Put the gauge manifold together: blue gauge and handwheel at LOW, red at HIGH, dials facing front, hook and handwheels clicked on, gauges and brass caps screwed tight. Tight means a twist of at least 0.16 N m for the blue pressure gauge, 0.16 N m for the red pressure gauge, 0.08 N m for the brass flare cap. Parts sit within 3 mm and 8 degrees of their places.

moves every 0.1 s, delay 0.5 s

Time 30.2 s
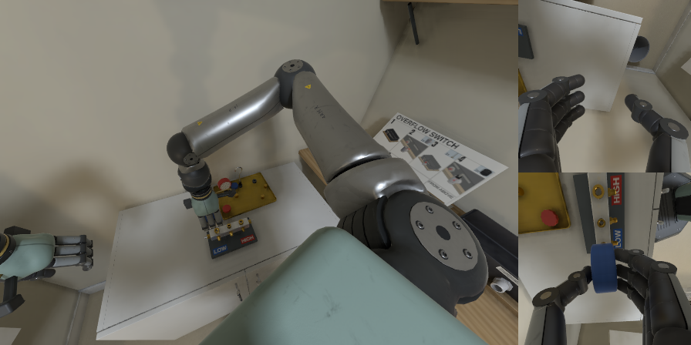C545 R460636328500600500536500407022t500479644i523519647m500519647r477519647e522534353 L389608283491598517412500452052t500536645i523466647m500466647r477466647e371523203 E460546

R502509502496499499500
R502510501
R501508500
R501504499500500500500
hold
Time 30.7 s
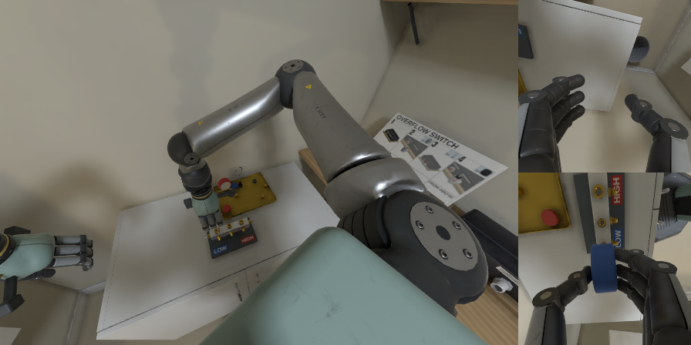C545 R460636328500600500536500407022t500479644i523519647m500519647r477519647e522534353 L389609283491598517412500452052t500536645i523466647m500466647r477466647e371523203 E460546

R501499499
hold
hold
R500500499
R500501498
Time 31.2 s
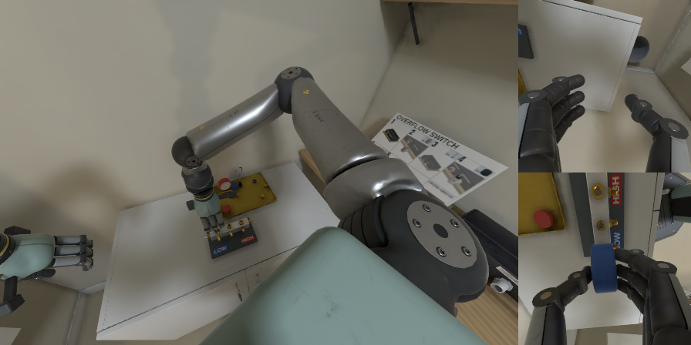C545 R460641329501600496536496407022t500479644i523519647m500519647r477519647e522538354 L389609283491598517412500452052t500536645i523466647m500466647r477466647e371523203 E460546

R501503498
R501504499
R501504500
R501503500t500522491i500486495m500486495r500486495
R501502499
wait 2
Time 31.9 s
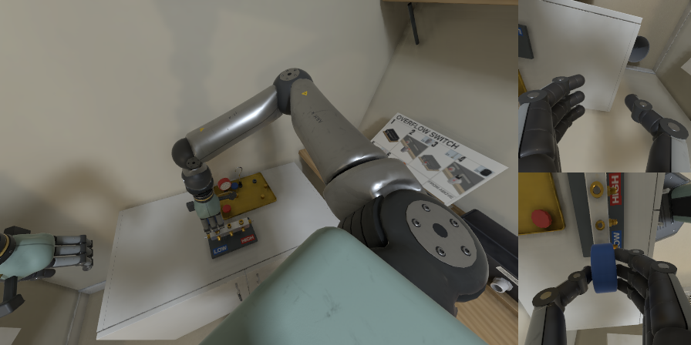C545 R460642328501600496536496407022t500479644i523519647m500519647r477519647e522538354 L389609283491598517412500452052t500536645i523466647m500466647r477466647e371523203 E460546

R501500499502512500500
R501500499504525501500
R501500499503529501500
R501500499501526500500t500517494i500490497m500490497r500490497e500503501
R501500500500517500500t500506498i500497499m500497499r500497499
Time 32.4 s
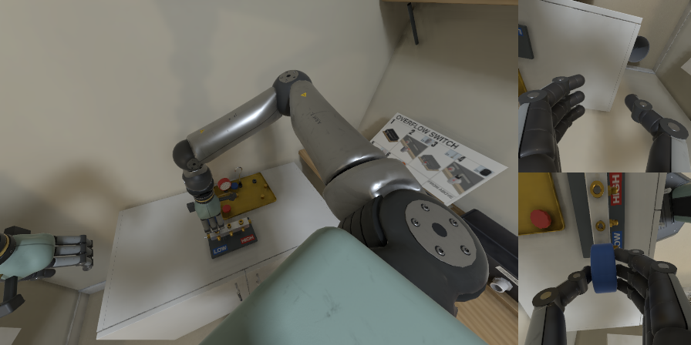C545 R460643328501600497536496407022t500479644i523519646m500519646r477519646e521539354 L389609283491598517412500452052t500536645i523466647m500466647r477466647e371523203 E460546

Rt500500499i500501500m500501500r500501500
Rt500500499
Rt500500499i500501500m500501500r500501500
Rt500499500i500501500m500501500r500501500
Rt500497500i500503500m500503500r500503500
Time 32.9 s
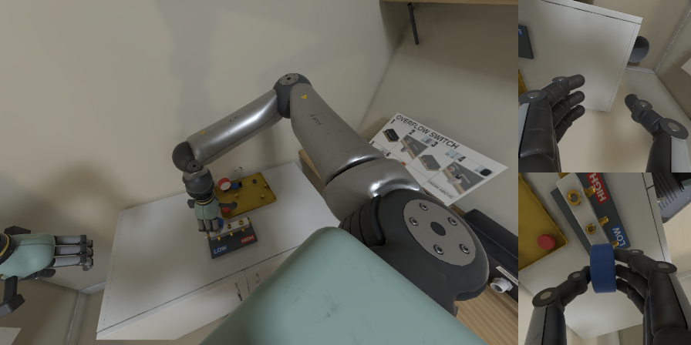C545 R460643328500600500496500400022t500478645i523518646m500519646r477519646e522541355 L389609283491598517412500452052t500536645i523466647m500466647r477466647e371523203 E460546

Rt500493501i500508500m500508500r500508500
Rt500489501i500511500m500511500r500511500
Rt500488501i500512500m500512500r500512500
Rt500487500i500512500m500512500r500512500
Rt500487500i500512500m500512500r500511500
Rt500487500i500512500m500512500r500512500
Rt500487500i500512500m500512500r500512500
